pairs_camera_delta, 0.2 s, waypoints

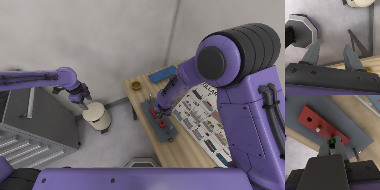R 113 132 689, 0 57 82, 97 21 -15, 17. L -314 45 626, 1 58 82, 4 -82 58, 57. Base. Head 0 55. Camera 1520, 0 -57 -82

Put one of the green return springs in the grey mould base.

R: position x=+0 y=+4 z=+6 grip=-17 | L: position x=+0 y=+0 z=+0 | base forward=+0 left=+0 turn_left=+0.0
